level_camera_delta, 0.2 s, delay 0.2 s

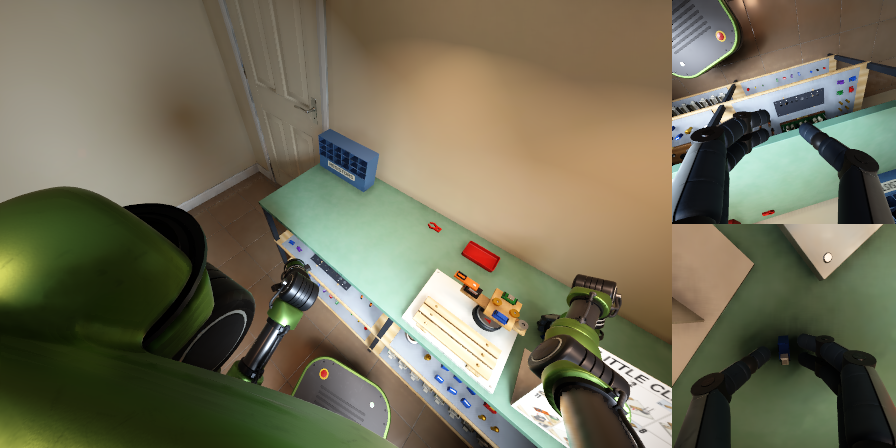R 719 826 162, 0 100 0, -14 0 99, 29, tips 0 -24 145, 12 23 146, -12 23 147. L -109 734 321, 6 97 25, -47 -19 86, 32, tips 0 26 145, 12 -24 146, -12 -24 146. Base. Camera 1655, 0 79 61, 100 0 0

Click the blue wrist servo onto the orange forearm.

R500504500500500500495t500504500i500496500m500496500 L500500500500500500500t500500500i500500500m500501500 B500500500
